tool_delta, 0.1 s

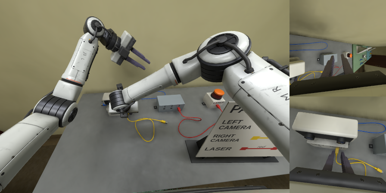R -102 486 334, -5 90 42, 100 2 8, 26. L 3 250 480, 71 65 26, 62 -76 19, 29. Base. Head -4 46. Camera 555, 0 72 70, 100 0 0

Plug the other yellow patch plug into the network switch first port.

R504520463507499508500 L487479504503496514500 E500499
